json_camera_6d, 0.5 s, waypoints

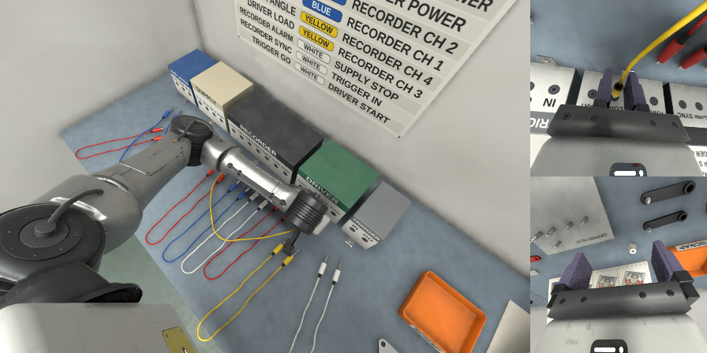R 437 507 357, 0 47 88, -64 -67 36, 94. L 132 112 668, 26 20 94, -71 -62 33, 21. Base. Head 50 62. Camera 1511, 0 -47 -88
{"right": {"position": [0.437, 0.507, 0.357], "rotation": [-0.764, 0.569, -0.304, -0.645, -0.674, 0.361], "gripper": 0.094}, "left": {"position": [0.132, 0.112, 0.668], "rotation": [-0.652, 0.758, 0.018, -0.711, -0.620, 0.332], "gripper": 0.021}, "base": [0.000, 0.000, 0.000], "head": [0.871, 1.081]}

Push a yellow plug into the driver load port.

{"right": {"position": [0.436, 0.507, 0.357], "rotation": [-0.764, 0.569, -0.304, -0.645, -0.674, 0.360], "gripper": 0.094}, "left": {"position": [0.132, 0.111, 0.669], "rotation": [-0.652, 0.758, 0.019, -0.711, -0.620, 0.332], "gripper": 0.000}, "base": [0.000, 0.000, 0.000], "head": [0.863, 1.079]}
